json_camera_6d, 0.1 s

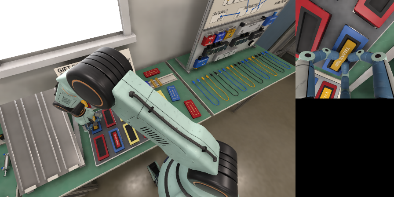R -324 147 709, 5 54 84, -89 41 -20, 19, tips 0 -22 133, 13 9 132, -13 9 132. Base. Head -28 56. Camera 1516, 0 -56 -83
{"arm": {"position": [-0.324, 0.147, 0.709], "rotation": [0.452, 0.738, -0.501, -0.891, 0.407, -0.204], "gripper": 0.019, "thumb": [0.000, -0.022, 0.133], "index": [0.013, 0.009, 0.132], "middle": [-0.013, 0.009, 0.132]}, "base": [0.000, 0.000, 0.000], "head": [-0.490, 0.977]}

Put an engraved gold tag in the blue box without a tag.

{"arm": {"position": [-0.324, 0.147, 0.709], "rotation": [0.452, 0.739, -0.500, -0.891, 0.407, -0.204], "gripper": 0.027, "thumb": [0.000, -0.025, 0.133], "index": [0.019, 0.011, 0.133], "middle": [-0.019, 0.011, 0.133]}, "base": [0.000, 0.000, 0.000], "head": [-0.490, 0.977]}
